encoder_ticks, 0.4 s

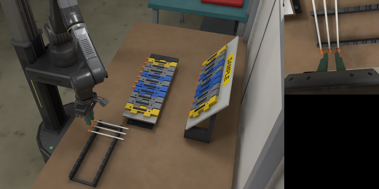R joints 43 43 82 1 55 -43, 404 -403 77, 0 1 -100, 0 -100 -1, 19. Torso joints 480. Base. Camera 862 -1085 1009, -22 67 -70, 95 30 -1
2533,2539,2976,2055,2678,1561,19,480,0,0,2048

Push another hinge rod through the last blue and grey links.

2555,2570,2951,2050,2670,1542,19,480,0,0,2048
